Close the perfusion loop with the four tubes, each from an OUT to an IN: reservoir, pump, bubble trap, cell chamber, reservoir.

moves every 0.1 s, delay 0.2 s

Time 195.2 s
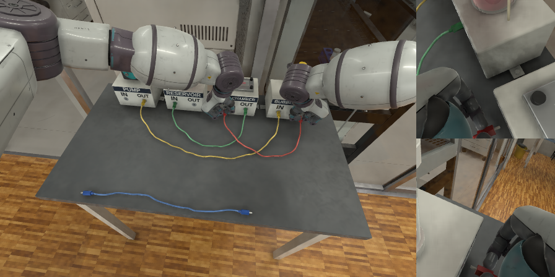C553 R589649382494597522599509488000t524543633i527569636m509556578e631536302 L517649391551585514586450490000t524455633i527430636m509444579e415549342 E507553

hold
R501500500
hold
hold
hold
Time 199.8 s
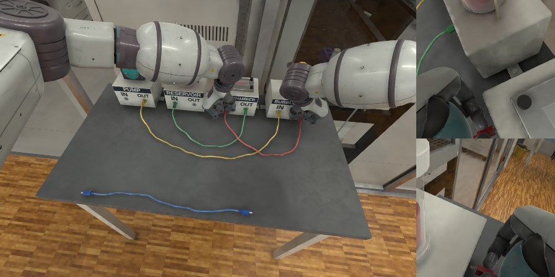C553 R590649383494597522599509488000t524543633i527569636m509556578e631537302 L518649392550586507586450494000t524456633i527430636m509444579e418550342 E507553

L500500501
L500500502
hold
L500500501
L500500501
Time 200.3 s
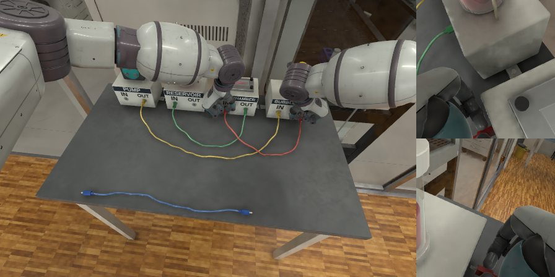C553 R590649383494597522599509488000t524543633i527569636m509556578e631537302 L518649393550586507586450494000t524456633i527430636m509444579e418550342 E507553

hold
L500500501
L500500502
hold
L500500502
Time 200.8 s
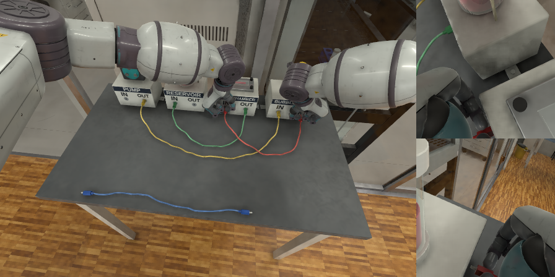C553 R590649383494597522599509488000t524543633i527569636m509556578e631537302 L518649394550586507586450494000t524456633i527430636m509444579e419550343 E507553

L500500502
L500500502
L500500502
L500500503
L500500500
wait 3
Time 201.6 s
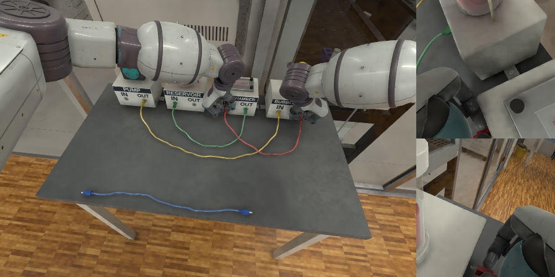C553 R590649383494597522599509488000t524543633i527569636m509556578e631537302 L518649394550586507586450494000t524456633i527430636m509444579e419550343 E507553

hold
hold
hold
L499499501
L499499501500501501500
L499499502
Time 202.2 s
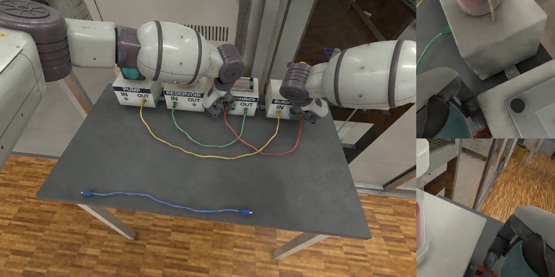C553 R590649383494597522599509488000t524543633i527569636m509556578e631537302 L518649394550586507586450494000t524456633i527430636m509444579e419550343 E507553

hold
hold
L500500502
L500500503
hold
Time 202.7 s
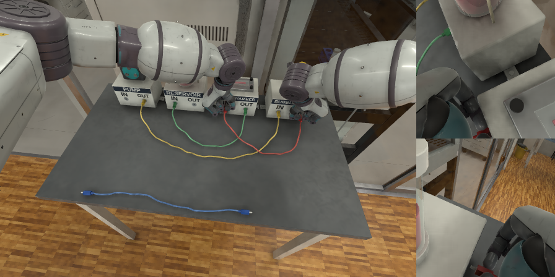C553 R590649383494597522599509488000t524543633i527569636m509556578e631537302 L517649394550587507587451493000t524456633i527430636m509444579e419550343 E507553

L500500503
L500500503t503491496
L500500504
hold
L500500504
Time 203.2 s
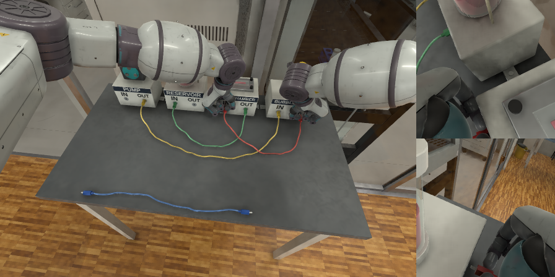C553 R590649383494597522599509488000t524543633i527569636m509556578e631537302 L518649395550587507587451493000t523456633i527430636m509444579e419550343 E507553

hold
L501500505
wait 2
L500500505
hold
L500500505
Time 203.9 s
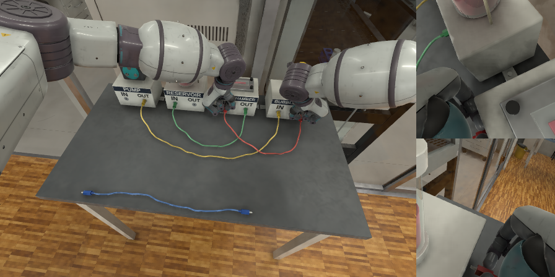C553 R590649383494597522599509488000t524543633i527569636m509556578e631537302 L518649395549587507587451493000t523456633i527430636m509444579e420550343 E507553

L501500505
L501500505
L501500506
hold
hold
Lt505491497i502510494
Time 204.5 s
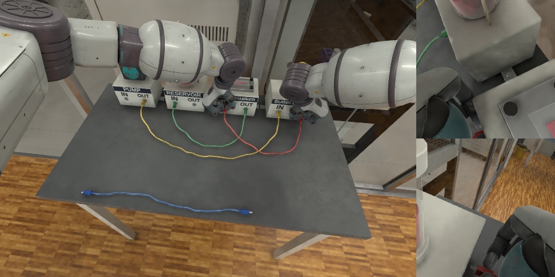C553 R590649383494597523599509488000t524543633i527569636m509556578e631537303 L518649396549587507587451493000t522456633i527430636m509444579e420550343 E507553

hold
hold
L501500505
L501500506500499499500
L502500507
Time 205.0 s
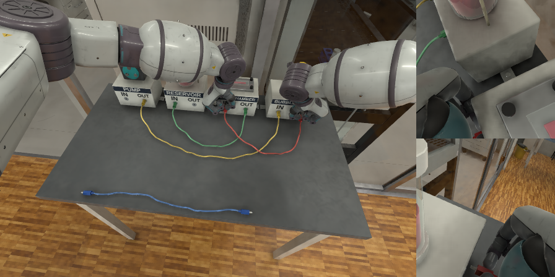C553 R590649383494597522599509488000t524543633i527569636m509556578e631537302 L518649396550587507587451493000t523456634i527430636m509444579e420550343 E507553

L501500507
L501500506
hold
hold
L501500504
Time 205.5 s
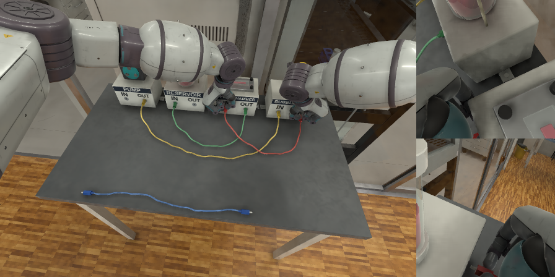C553 R590649383494597523599509488000t524543633i527569636m509556578e631537303 L518649397550586507587450494000t524456634i527430636m509444579e420550343 E507553

L501500503
L501500501
L501500500
hold
L500500499
hold
L500499499t503492496i502508495
Lt503490495i502509494
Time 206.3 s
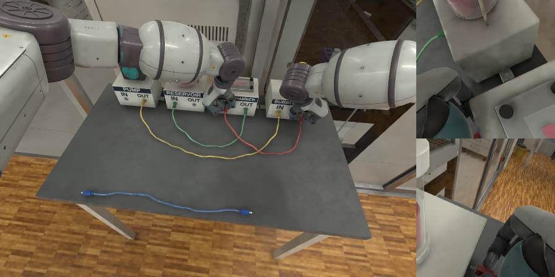C553 R590649383494597522599509488000t524543633i527569636m509556578e631537302 L518649397550586507586450494000t525456634i527431636m509444579e420550343 E507553

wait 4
L500500499
L500500498
hold
hold
L500499498
hold
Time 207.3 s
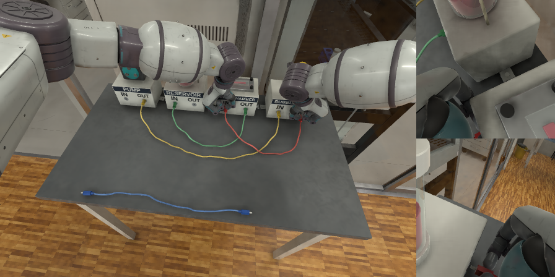C553 R590649383494597522599509488000t524543633i527569636m509556578e631537302 L518649396550586507586450494000t526456634i527431635m509444579e420550343 E507553

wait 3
L500500499t501495498i501505498
Lt500501500i500501500
L500500500i500499500
Lt500501500
Lt500501500i500498500
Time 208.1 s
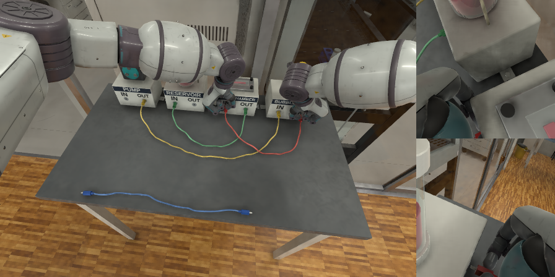C553 R590649383494597522599509488000t524543633i527569636m509556578e631537302 L518649396550586507586450494000t526457634i528431636m509444579e420550343 E507553

Lt500502500i500498500
Lt500506500i499495500m500500501
Lt499504500i499494500m500501506
Lt499501500m500502509
Lm500502509
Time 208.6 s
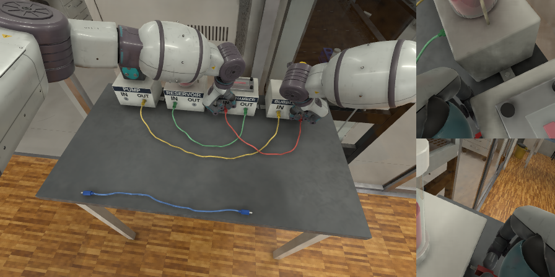C553 R590649383494597522599509488000t524543633i527569636m509556578e631537302 L518649396550586507586450494004t526460634i527427636m509444579e420550343 E507553

Lt499499499m500500507
Lt499500499m500499505
Lt499504500i499496500
hold
hold
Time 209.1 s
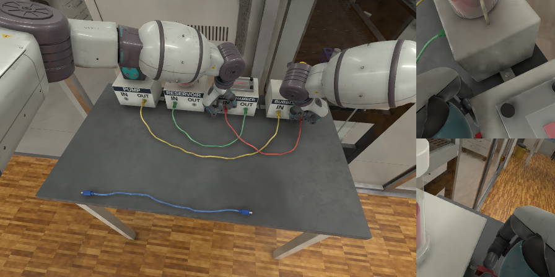C553 R590649383494597522599509488000t524543633i527569636m509556578e631537302 L518649396550586507586450494007t524461633i526423636m509446591e420550343 E507553

hold
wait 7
R500500501
hold
R500500502
hold
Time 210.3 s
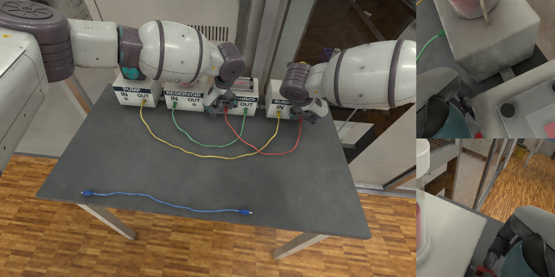C553 R590649384494597522599509488000t524543633i527569636m509556578e631537302 L518649396550586507586450494013t524465634i526419636m509445592e420550343 E507553

R500500502
hold
hold
R500500501
hold
R500500501
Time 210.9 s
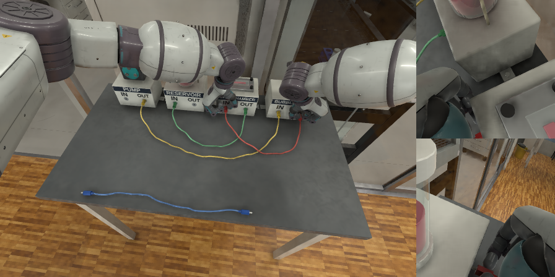C553 R590649384494597522599509488000t524543633i527569636m509556578e630537302 L518649396550586507586450494013t524465634i526419636m509445592e420550343 E507553

R500500501
R500500502
hold
hold
R500500502t500504499i501494496
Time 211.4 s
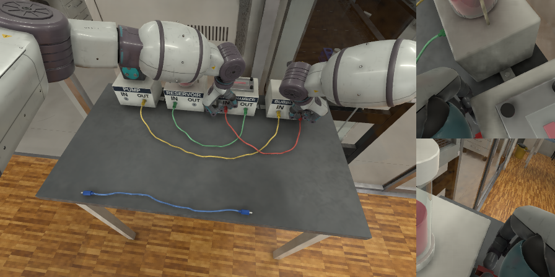C553 R590649385494597522599509488000t524543633i527569636m509556578e630537303 L518649396550586507586450494013t524465634i526419636m509445592e420550343 E507553

hold
R500500502t501505498i502493495
R500500502t501506497i502492495
R500500500t501508497i502491495
Ri501490494
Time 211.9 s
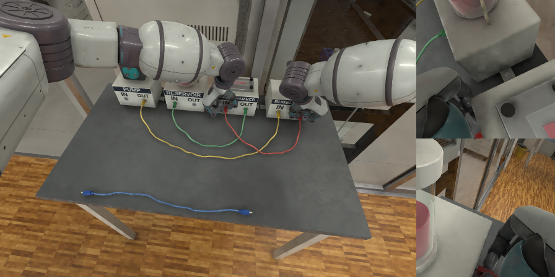C553 R590649385494597522599509488000t524542634i527569635m509556578e630537303 L518649396550586507586450494013t524465634i526419636m509445592e420550343 E507553

hold
hold
hold
hold
Ri502491495
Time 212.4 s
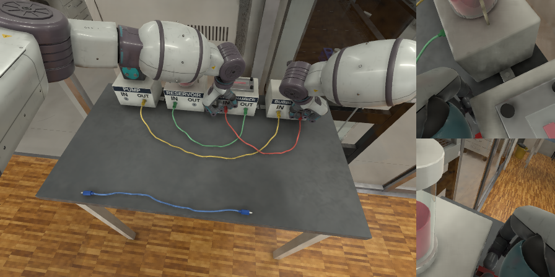C553 R590649385494597522599509488000t524543634i527569635m509556578e630537303 L518649396550586507586450494013t524465634i526419636m509445592e420550343 E507553

R499500500t501504499i501494497
R499500501499500500500
hold
R500500502
Rt501505498i501494496
R500500503
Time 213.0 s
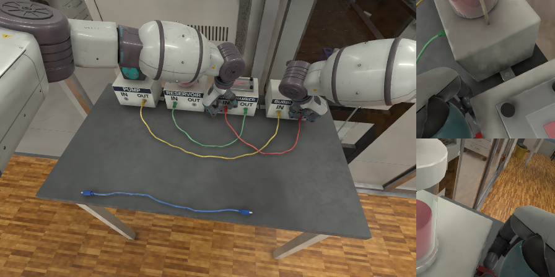C553 R590649385494597522599509488000t524542634i527569636m509556578e630537303 L518649396550586507586450494013t524465634i526419636m509445592e420550343 E507553

Rt501506498i501493496
R500500503t502507497i502492495
R501500503t502508497i502491495
Rt502509496i502490494
R500500503
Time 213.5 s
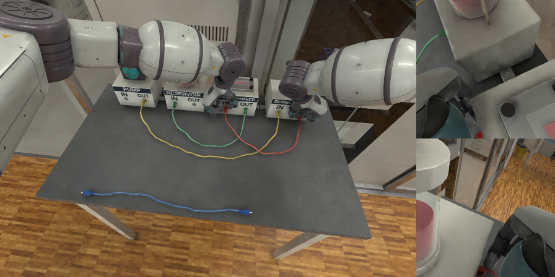C553 R590649386494597522599509488000t523543634i527569635m509556578e630537304 L518649396550586507586450494013t524465634i526419636m509445592e420550343 E507553

R500500504
hold
R500500504
R500500504
hold
R500500505
hold
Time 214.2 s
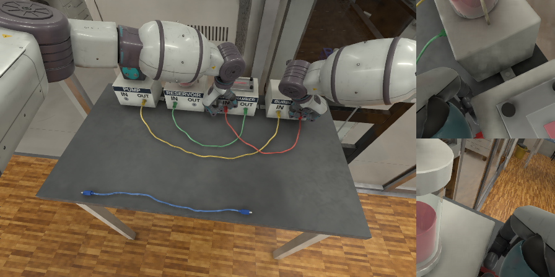C553 R590649387494597522599509488000t523543633i527569635m509556578e629537304 L518649396550586507586450494013t524465634i526419636m509445592e420550343 E507553

R500500505
R500500505
hold
R500500505
R500500504
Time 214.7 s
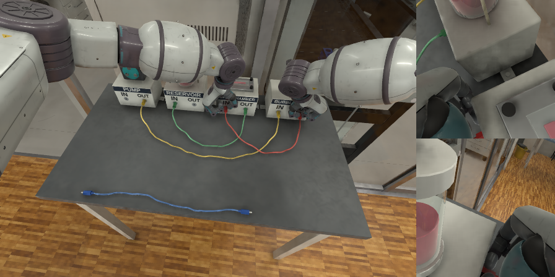C553 R590649387494597522599509488000t523543633i527569635m509556578e629537304 L518649396550586507586450494013t524465634i526419636m509445592e420550343 E507553

hold
Rt504509497
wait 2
R500500501
R500500500
R500500499
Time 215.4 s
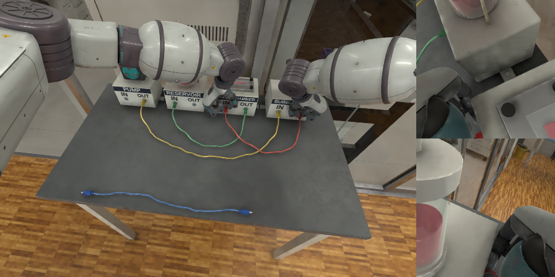C553 R590649388494597522599509488000t523543633i527569635m509556578e629538304 L518649396550586507586450494013t524465634i526419636m509445592e420550343 E507553

R499500498
R499500497
Rt503508496
R499500497t502509496
hold
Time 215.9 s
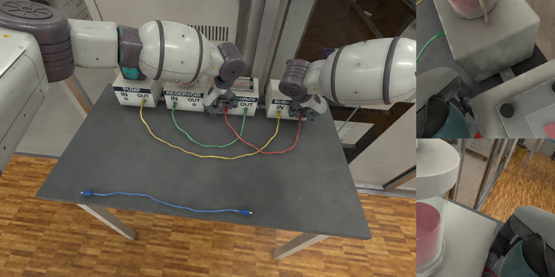C553 R590649387494597522599509488000t525543634i527569635m509556578e629537303 L518649396550586507586450494013t524465634i526419636m509445592e420550343 E507553

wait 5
R500500499t501505498i501495497
Rt500501500i500499500
R500500500t500499500i500501500
hold
Rt500498500i500501500
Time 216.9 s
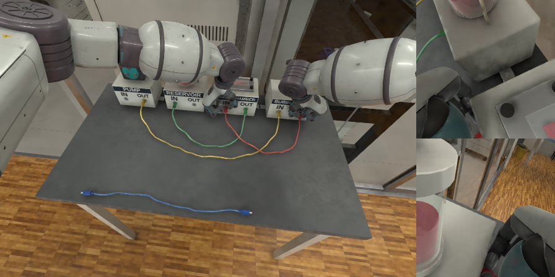C553 R590649387494597522599509488000t525543634i527569636m509556578e629537303 L518649396550586507586450494013t524465634i526419636m509445592e420550343 E507553

Ri500502500
Rt500495500i499506500m500500501
Ri499507500m500499507
Rt499498500i499505500m500498509
Rt499501500m500498509
Rt499502499m499500507
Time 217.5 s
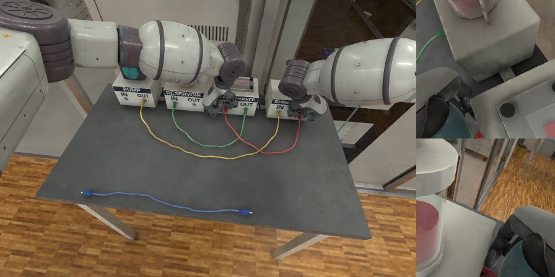C553 R590649387494597522599509488007t525538634i526575636m509555580e629538304 L518649396550586507586450494013t524465634i526419636m509445592e420550343 E507553

Rt500500499i500501499m499501505
Rt500496500i500504500
Rt500496500
Rm500500501
hold
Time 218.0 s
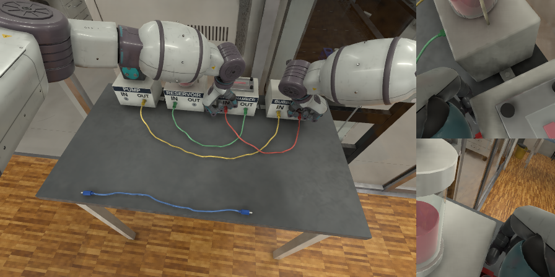C553 R590649387494597522599509488009t524538633i526579635m508554592e629538304 L518649396550586507586450494013t524465634i526419636m509445592e420550343 E507553

hold
R500497499 L499498499
R500494497 L497495497
R499489494500501500500 L492490495
R497486490 L487487493500499500500
R493483487500503500500 L480485491499497501500
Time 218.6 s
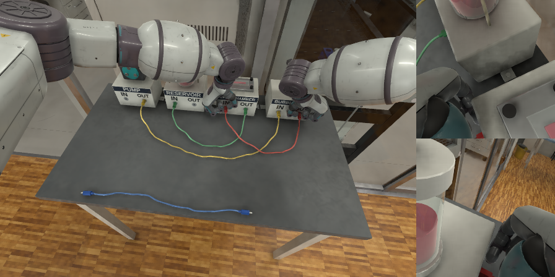C553 R590649386494597522599509488013t524535633i526581636m508554593e630537303 L518649396550586507586450494013t524465634i526419636m509445592e419550342 E507553

R489483485500504500500 L475484488499496501500
R484485483499506500500 L469484486499494502500
R481487481499507499500 L465485485498493503500
R478489480499509499500 L464489482497491503500
R477493478499511500500e490497508 L464492480497490504500
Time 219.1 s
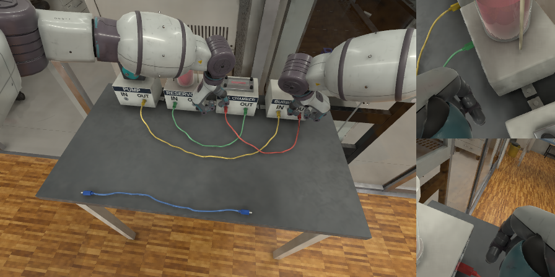C553 R586640379495597522598509483013t524535633i526581636m508554593e631533301 L507641391548587510587451499013t524465634i526419636m509445592e408545340 E507553

R478496477499512500500 L465495478497488504500
R478497476498513499500 L465497477497487505500
R478499474498514499500 L465500475496486505500e479495490
R477500474498515500500 L467499475496486505500
R478500474499515500500 L467498474496485505500
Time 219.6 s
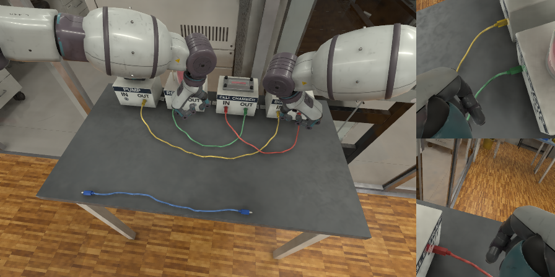C553 R575637368501598522593508464013t524535633i526581636m508554593e628533305 L488637381541590515589457518013t524465634i526419636m509445592e394542335 E507553

R478501474498515500500 L468499473496485506500
R479500473498515499500 L468500473496485506500
R479501473498516499500 L468500473497484506500
R480502473499516500500e492506507 L468501473496484505500e481498488
R480502473498516500500 L468502472496484505500
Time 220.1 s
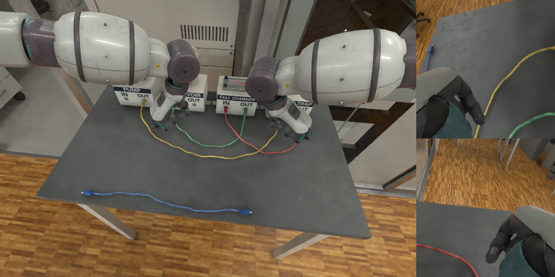C553 R565637355507598520581506441013t524535633i526581636m508554593e623536309 L471636368528594519584466542013t524465634i526419636m509445592e384540329 E507553

R480501472498516500500 L469502473496484506500
R480501472498517500500 L469502472496484506500
R480502472499517500500 L470502472496484506500
R481503472498516499500 L469503472496484506500
R480504472498516499500 L469504473496484506500e481501484
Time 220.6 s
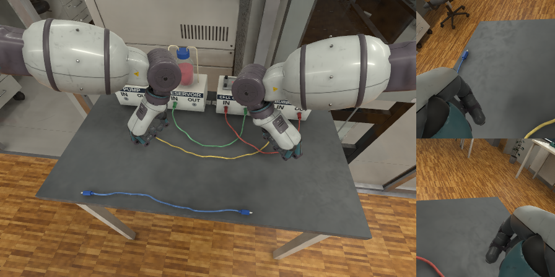C553 R555637340513598516561505421013t524535633i526581636m508554593e620540311 L455636354514597520571476566013t524465634i526419636m509445592e373540321 E507553

R480504473498516500500 L469504474496484505500
R480505472499516500500 L470504474496484505500
R481505472499516500500 L470505473496484505500
R481506472499516500500e498509501 L469506473496485505500
R481507473498516500500 L469507473496485505500
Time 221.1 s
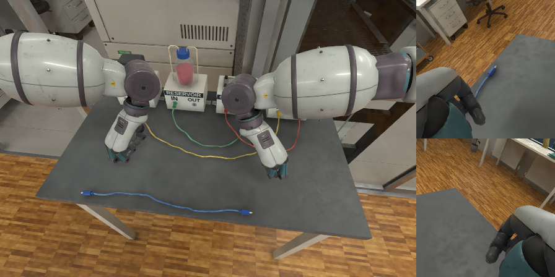C553 R545638326518598510537503407013t524535633i526581636m508554593e618545312 L438638340500599517552486584013t524465634i526419636m509445592e362541312 E507553

R481508474498515501500 L469508474497485505500e481502478
R481510474498515501500 L470510475497486505500
R482512474499514500500 L470511475497486505500
R481514474499514500500 L471513475497487505500
R482515476499512500500 L473515477497488504500
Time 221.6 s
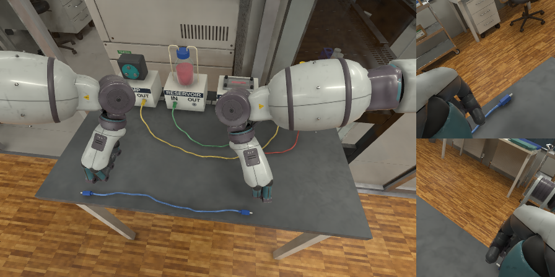C553 R536641312520598503511501401013t524535633i526581636m508554593e617551312 L422642326488599510529494596013t524465634i526419636m509445592e351542300 E507553

R485516479499510501500e498513498 L476517479497490504500
R489516484499508501500 L481516484498492503500
R492514488500506501500 L486514488499495502500
R495512492 L492511492499497501500
R497506495500501501500 L495506497
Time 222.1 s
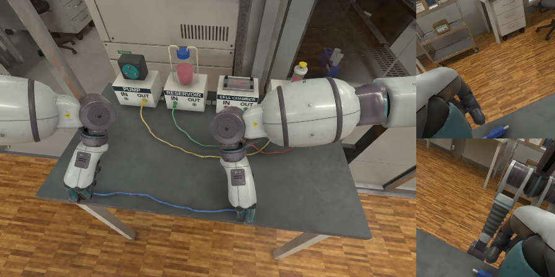C553 R528649301521598499492500400013t524535633i526581636m508554593e616558312 L409649315480598503510499600013t524465634i526419636m509445592e344546290 E507553

R498503498 L498503499
hold
hold
hold
R501502499 L500501500
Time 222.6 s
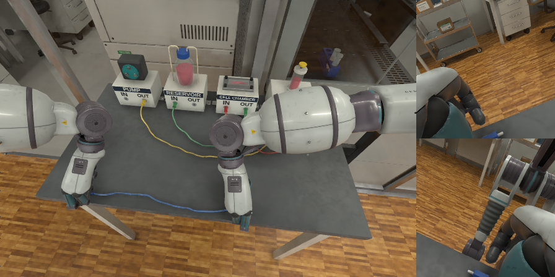C553 R526652298521598498489500401013t524535633i526581636m508554593e615561312 L406653313479598501507500600013t524465634i526419636m509445592e343547288 E507553

R501503498 L499503499
R501505498499501499500 L499505499
R501505499 L499505499
R501506500500500500500 L500506500
R500506500 L500505500
R500506499 L501505500
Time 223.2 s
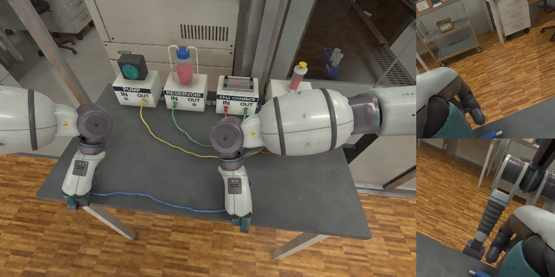C553 R526654297521598497488499401013t524535633i526581636m508554593e615562312 L406654312479598501507500600013t524465634i526419636m509445592e343547288 E507553

R500505499 L500504500
R500504500 L500504500
L500503500
R500502500
R500502500 L500502500
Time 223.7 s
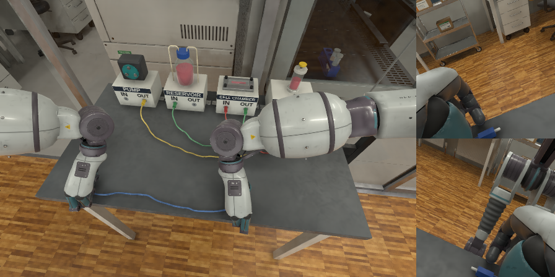C553 R526657297521598497488500401013t524535633i526581636m508554593e615563312 L406657312479598501507500600013t524465634i526419636m509445592e344548289 E507553

R500502500
L500502500
R500501500
L500501500
R500502500 L500501500
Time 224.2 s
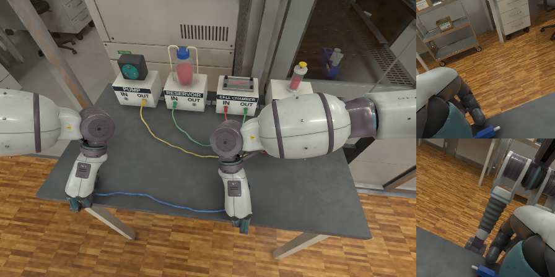C553 R526658297521598497488500401013t524535633i526581636m508554593e615564312 L406658312479598501507500600013t524465634i526419636m509445592e344549289 E507553

hold
R500502500 L500501500
L500501500
R500501500 L500502500
R500500500 L500500500
Lt500501500
Ri499501499
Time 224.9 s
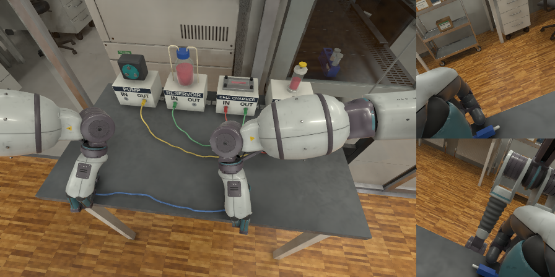C553 R526658297521598497488500401013t524535633i526581636m508554593e614564312 L406658312479598501507500600013t524465634i526419636m509445592e344549289 E507553

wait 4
R500501500
Rt500502500i500498500 L500501500t500497500i500503500
Rt500505500i501496500 Lt500495500i501506500
hold
Ri501496501 Li501506500
Ri500496501 Li500505500
Ri500496500 Lt500499500i500505500
